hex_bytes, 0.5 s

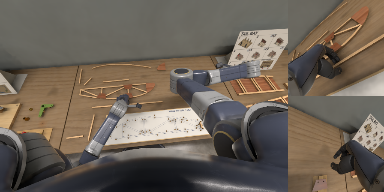R 476 564 420, 0 100 0, 33 0 94, 6, tips 15 32 124, 16 62 126, 6 44 75, -10 40 66, -21 39 60. L -119 700 289, 1 100 0, 9 0 -100, 21, tips 15 -29 125, 23 -65 125, 7 -64 125, -10 -40 67, -21 -39 60. Base. Head -6 63. Camera 716, 0 89 45, 100 0 0

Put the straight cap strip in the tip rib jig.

800800800800800800EF88008008008008008008008008008008008008008008007FE7FB800800800800E4E7FE7B480A80083680C7FF83680C800800800800800800800800800800800
